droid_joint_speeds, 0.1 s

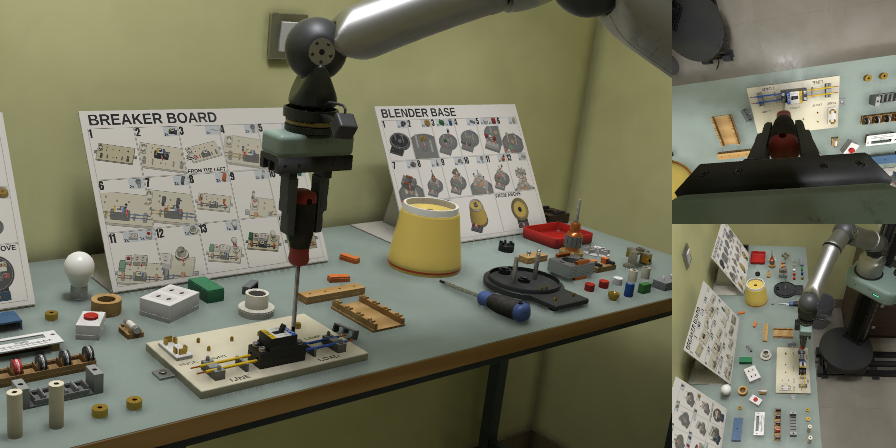R joints 9 54 26 65 -23 66 -112, 699 45 197, 1 0 -100, 79 62 0, 31. Torso joints 587. Camera 601 1122 500, 5 -96 -27, -99 -7 9

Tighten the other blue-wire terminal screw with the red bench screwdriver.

[0.00, 0.00, 0.00, 0.00, 0.00, 0.00, 0.00, 1.00, 0.000]
